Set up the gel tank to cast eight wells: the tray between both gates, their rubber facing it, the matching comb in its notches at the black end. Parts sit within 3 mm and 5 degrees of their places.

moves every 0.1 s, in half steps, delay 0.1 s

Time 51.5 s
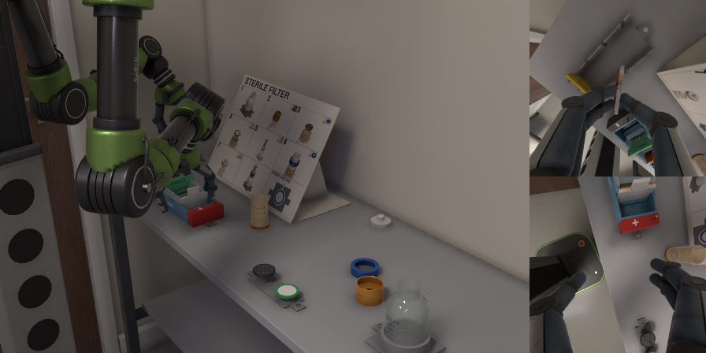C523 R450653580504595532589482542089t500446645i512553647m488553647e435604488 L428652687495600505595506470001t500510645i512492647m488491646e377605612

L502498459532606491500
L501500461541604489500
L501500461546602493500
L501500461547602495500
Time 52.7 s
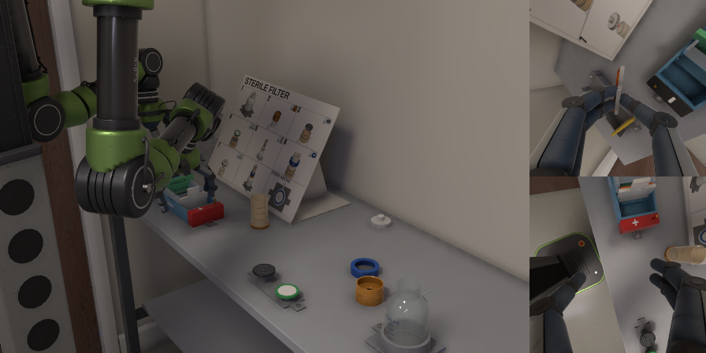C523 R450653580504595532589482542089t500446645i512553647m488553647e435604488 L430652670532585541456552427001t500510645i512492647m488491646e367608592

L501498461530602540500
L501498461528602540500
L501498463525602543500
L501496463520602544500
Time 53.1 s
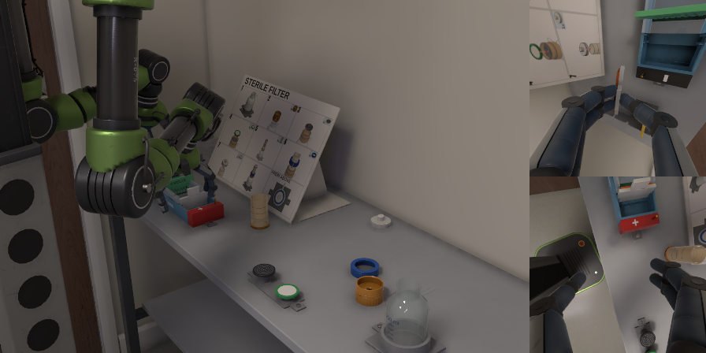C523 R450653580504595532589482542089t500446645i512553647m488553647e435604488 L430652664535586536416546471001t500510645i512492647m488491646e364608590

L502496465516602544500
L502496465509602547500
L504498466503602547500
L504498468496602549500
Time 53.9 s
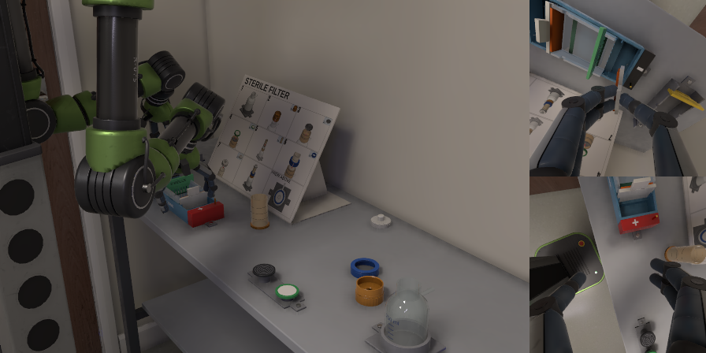C523 R450653580504595532589482542089t500446645i512553647m488553647e435604488 L432652654513599504427507568001t500510645i512492647m488491646e366608592

L503516455485554521500
L500530458
L499536468
L499536481498504501500
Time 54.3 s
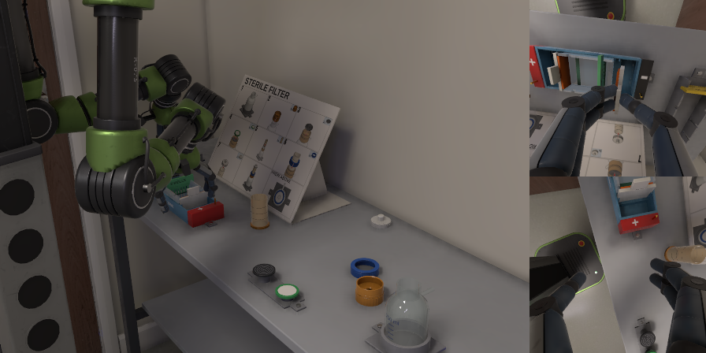C523 R450653580504595532589482542089t500446645i512553647m488553647e435604488 L432655648504600496444505582001t500510645i512492647m488491646e366608592

L499524489
hold
hold
hold
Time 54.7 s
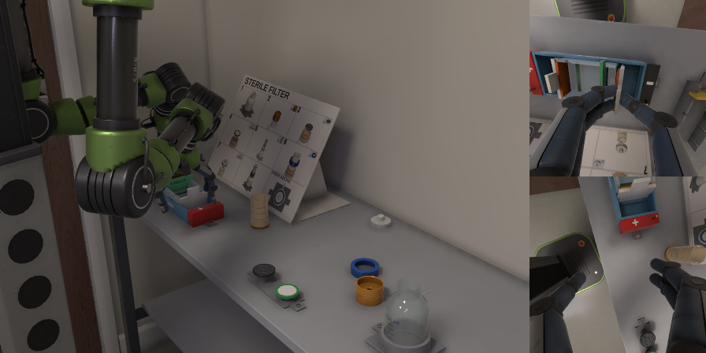C523 R450653580504595532589482542089t500446645i512553647m488553647e435604488 L432659646503600495444506583001t500510645i512492647m488491646e365608591

hold
L497502495502498494500
L498506491502496488500
L497510491502496486500
L496512493503496489500
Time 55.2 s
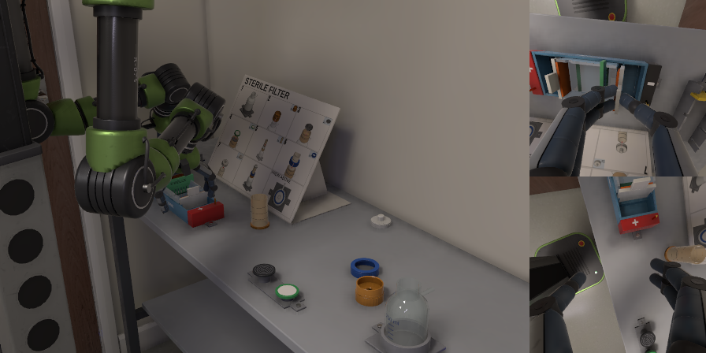C523 R450653580504595532589482542089t500446645i512553647m488553647e435604488 L432659646505600495444507583001t500510645i512492647m488491646e364608591

L493510494
L493508494
L497508495500500500500
L501510498497500503500
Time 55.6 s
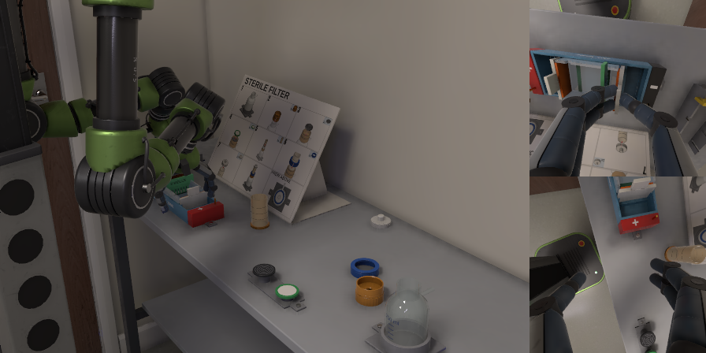C523 R450653580504595532589482542089t500446645i512553647m488553647e435604488 L431661645510599497443508582001t500510645i512492647m488491646e361607589

L502516501496500507500
L505518504495500509500
L505522504495500509500
L504520501496500507500
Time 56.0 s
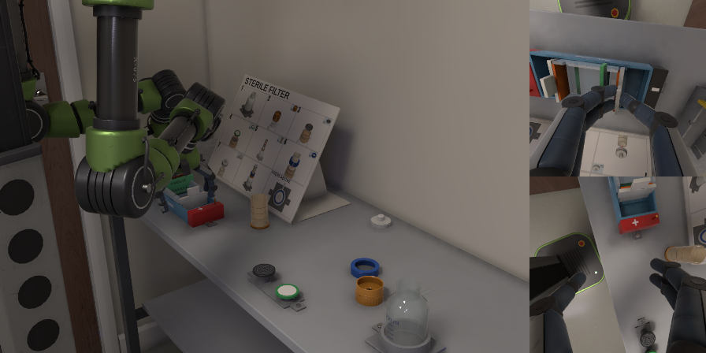C523 R450653580504595532589482542089t500446645i512553647m488553647e435604488 L432663645508600495443508582001t500510645i512492647m488491646e363608590

L502514501
hold
hold
hold
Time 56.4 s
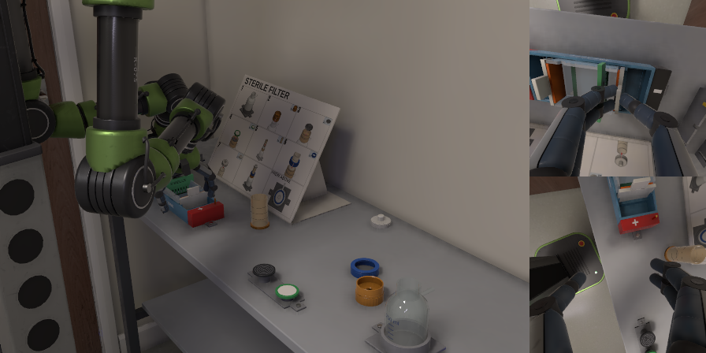C523 R450653580504595532589482542089t500446645i512553647m488553647e435604488 L432666645504600493442508581001t500510645i512492647m488491646e365608591

Lt500492497i500508497m500508497
L499500498t500497499i500503499m500503499
Lt500501500i500499500m500499500
L499498498t500502500i500498500m500498500
Lt500503500i500497500m500496500
L500494500t500504500i500496500m500496500
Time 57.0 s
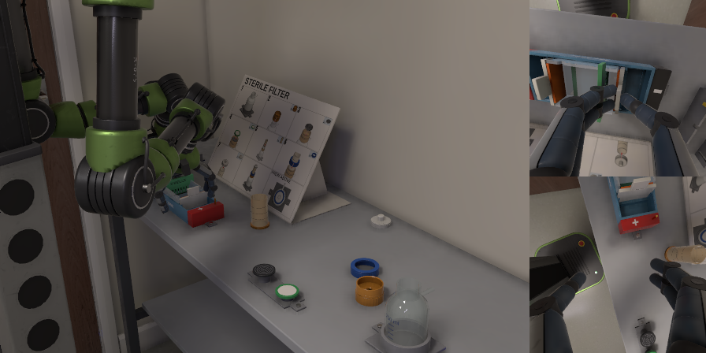C523 R450653580504595532589482542089t500446645i512553647m488553647e435604488 L432666645504600493442508581005t500512645i512490647m488489646e365608591

L500484500t500508500i500492500m500493500
L500470500t500506500
L499448498
L502428492
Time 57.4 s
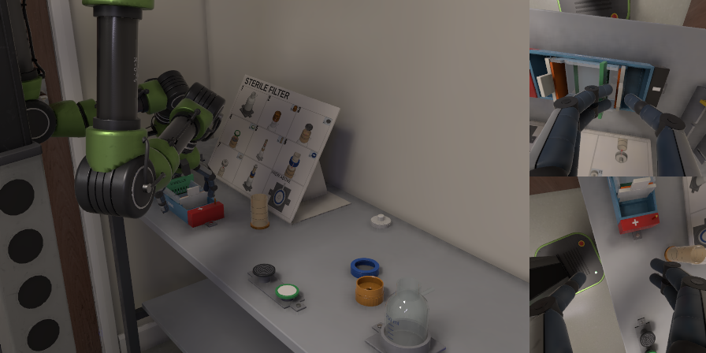C523 R450653580504595532589482542089t500446645i512553647m488553647e435604488 L433662645504600493442508581019t500519645i512483647m488483646e365608591

L513414483
L525410474
L528422471
L526440475
